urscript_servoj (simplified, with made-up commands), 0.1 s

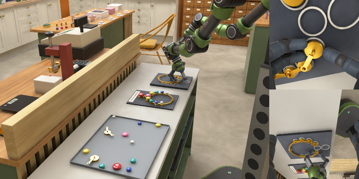R joints 9 36 63 36 -77 142, 700 -231 992, -14 22 -97, -84 -54 0, 126, tips 0 -75 146, 12 74 147, -12 74 147. L joints -19 34 43 20 -110 29, 554 14 839, 3 -3 -100, -98 -17 -3, 23, tips 0 21 129, 12 -18 131, -12 -19 131. Torso joints 729. Base. Camera -711 1380 1608, 72 -57 -41, -62 -79 0
right: servoj([0.1620, 0.6341, 1.1020, 0.6337, -1.3511, 2.4831])
right: rq_move(0)
right: set_thumb([0.000, -0.075, 0.146])
right: set_index([0.012, 0.074, 0.147])
right: set_middle([-0.012, 0.074, 0.147])
left: servoj([-0.3362, 0.5910, 0.7496, 0.3548, -1.9120, 0.5145])
left: rq_move(209)
left: set_thumb([0.000, 0.021, 0.129])
left: set_index([0.012, -0.018, 0.131])
left: set_middle([-0.012, -0.019, 0.131])
set_torso([0.729])
set_base([0.000, 0.000, 0.0000])

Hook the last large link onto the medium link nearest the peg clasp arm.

left: servoj([-0.3361, 0.5924, 0.7460, 0.3545, -1.9105, 0.5137])
left: rq_move(201)
left: set_thumb([0.000, 0.023, 0.129])
left: set_index([0.012, -0.021, 0.131])
left: set_middle([-0.012, -0.021, 0.131])
set_base([0.000, 0.000, 0.0005])
